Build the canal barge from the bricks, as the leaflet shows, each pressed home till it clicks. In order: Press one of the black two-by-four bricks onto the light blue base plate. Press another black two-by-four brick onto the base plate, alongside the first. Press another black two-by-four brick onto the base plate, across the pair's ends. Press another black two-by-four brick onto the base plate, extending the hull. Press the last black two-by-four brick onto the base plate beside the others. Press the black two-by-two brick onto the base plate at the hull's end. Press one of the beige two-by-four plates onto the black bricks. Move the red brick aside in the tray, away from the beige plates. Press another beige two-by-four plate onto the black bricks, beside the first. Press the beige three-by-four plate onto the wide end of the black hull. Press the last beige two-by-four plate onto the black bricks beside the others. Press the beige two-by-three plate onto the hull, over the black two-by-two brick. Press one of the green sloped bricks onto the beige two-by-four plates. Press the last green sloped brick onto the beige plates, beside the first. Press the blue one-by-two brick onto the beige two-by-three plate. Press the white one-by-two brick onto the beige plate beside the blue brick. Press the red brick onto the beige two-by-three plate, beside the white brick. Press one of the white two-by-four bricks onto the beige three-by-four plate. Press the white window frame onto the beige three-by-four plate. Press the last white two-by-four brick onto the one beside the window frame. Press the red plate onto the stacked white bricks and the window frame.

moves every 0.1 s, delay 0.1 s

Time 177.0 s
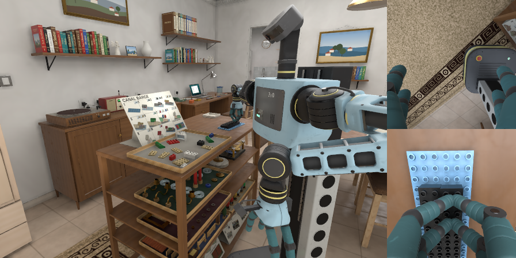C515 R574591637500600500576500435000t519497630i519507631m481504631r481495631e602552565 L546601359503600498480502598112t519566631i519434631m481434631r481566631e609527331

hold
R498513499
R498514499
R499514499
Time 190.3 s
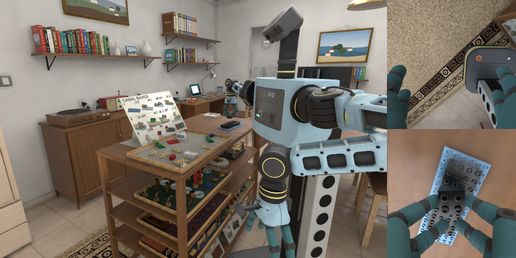C515 R564580628498600499407499537027t519479631i519522631m481512629r481489629e602551566 L546601359503600498480502598112t519566631i519434631m481434631r481566631e609526331

R533502542502520500500i500493498m500503501e476492517
R532504540501518499500t500505499i500492498m500501500r500499500
R530505537501515499500t500506498i500490497m500498499r500502499e473481520
R528506533501513499500m500497499
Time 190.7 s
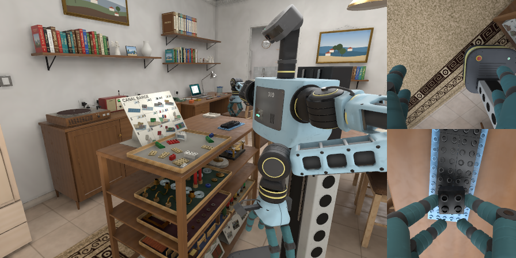C515 R575581642498600499417499555027t519478631i519522631m481515630r481486629e596549570 L546601359503600498480502598112t519566631i519434631m481434631r481566631e609526331

R524509527501510499500
R520515520t500506499i500489497r500502500
R514519512502504498500m500498500r500502500
R508522505
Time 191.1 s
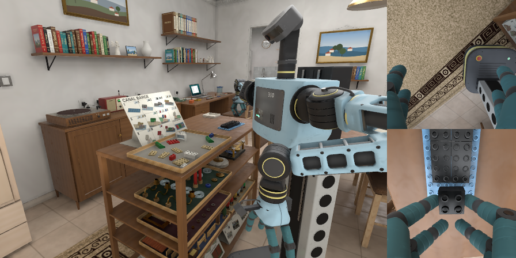C515 R583584651497600499423499564027t519479631i519522631m481512629r481488628e590543575 L546601359503600498480502598112t519566631i519434631m481434631r481566631e610527331

R503521500m500499500
R501519498t500505498i500491497m500502500r500498500
R500515496t500504499i500493498m500504501r500496501
R499511496t500503499i500495498m500505501r500495501
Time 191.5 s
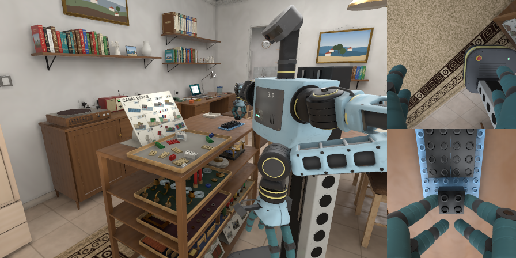C515 R584590653499600500424499565027t519478631i519521631m481512629r481488628e588544575 L546601359503600498480502598112t519566631i519434631m481434631r481566631e610527331

R499507495500500500500t500504499i500494498m500503501r500497501
Rt500506499i500491498m500499500r500501500
Rt500507499i500488497m500496499r500504499
Rt500508498i500488496m500495498r500505498
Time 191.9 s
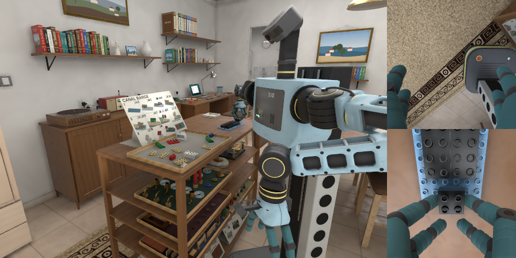C515 R584593653499600500424499565027t519478631i519522631m481514630r481486629e588545575 L546601359503600498480502598112t519566631i519434631m481434631r481566631e610527331

Rt500507498i500489497m500497499r500503499
Rt500506498i500491497m500501500r500499500
Rt500504499i500493498m500503501r500497501
Ri500494498m500504501r500496501
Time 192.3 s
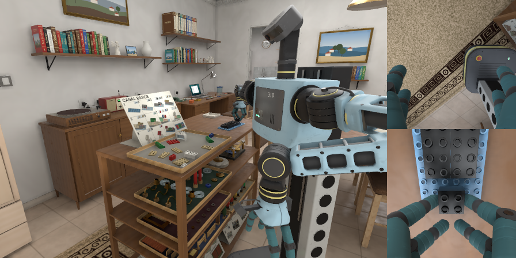C515 R584593653499600500424499565027t519479631i519522631m481512629r481488628e588545575 L546601359503600498480502598112t519566631i519434631m481434631r481566631e610527331

Rt500503499m500504501r500496501
R499499495t500504499i500493498m500502501r500498501
Rt500505499i500491498m500499500r500501500
Rt500507498i500489497m500496499r500504499
hold
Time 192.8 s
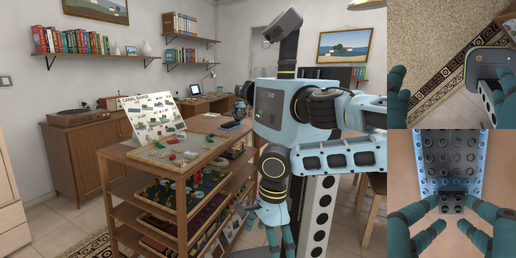C515 R584593653499600500424499565027t519478631i519522631m481515630r481485629e588544575 L546601359503600498480502598112t519566631i519434631m481434631r481566631e610527331

Ri500490497m500498499r500502499
Rt500506499i500491498
Rt500505499m500502501r500498501
Ri500492498
R497501492t500504499i500493498m500503501r500497501e492499503
R496503490500500501500
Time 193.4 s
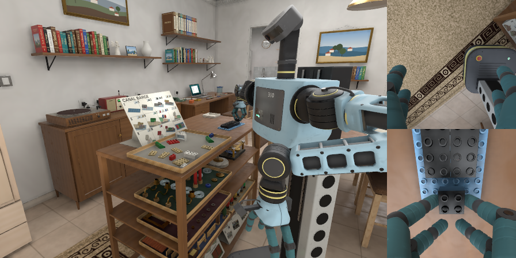C515 R584593653499600500424499565027t519478631i519522631m481513629r481487629e588544575 L546601359503600498480502598112t519566631i519434631m481434631r481566631e610527331

R494504488t500503499i500494498m500503500r500497501
R494505488
R495505491t500504499m500501500r500499500
R497505493t500506498i500491497m500498499r500502499
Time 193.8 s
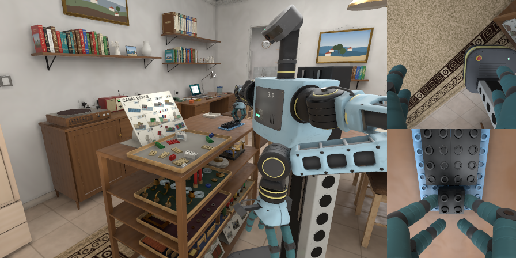C515 R583594651498600500424499565027t519478631i519522631m481516630r481484630e589548574 L546601359503600498480502598112t519566631i519434631m481434631r481566631e610527331

R498505495t500507498i500489497m500495499r500505498
R499504496t500508498i500488497m500494499
R499503496i500487496m500495498r500505498
R499502496i500488496m500498499r500502499
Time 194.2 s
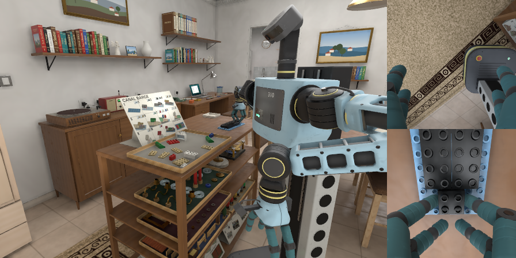C515 R583596651498600499424499565027t519479631i519521631m481512629r481488628e589549574 L546601359503600498480502598112t519566631i519434631m481434631r481566631e610527331

R499501495t500506498i500489497m500501500r500500501
Rt500506499i500491497m500502501r500498501
Rt500505499m500503501
Ri500492498r500498501
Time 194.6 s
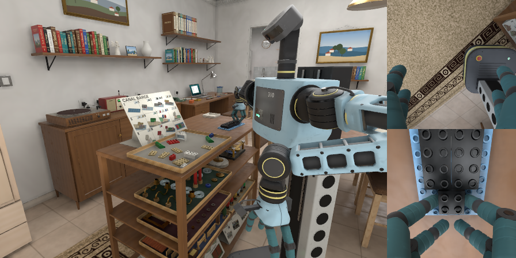C515 R583596651498600500424499565027t519479631i519522631m481511628r481489628e589549574 L546601359503600498480502598112t519566631i519434631m481434631r481566631e610527331

Rm500502501r500498501
Rt500504499i500492498m500502501r500498501
hold
Ri500493498
Rt500503499i500494499
Rt500501500i500498500
Rt500499500i500501500r500499500
Rt500497500i500503500m500503500r500497500
Rt500495500i500505500m500505500r500495500
Rt500493500i500507500m500511501r500489501
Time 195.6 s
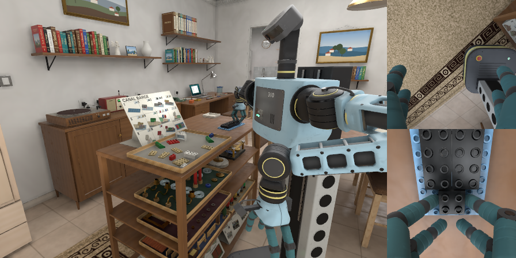C515 R583596651498600499424499565030t519477631i519524631m481515630r481486630e589549573 L546601359503600498480502598112t519566631i519434631m481434631r481566631e610527331

Rt500496500i500504500m500511501r500489501
Ri500501500r500491501
Rm500505501
hold
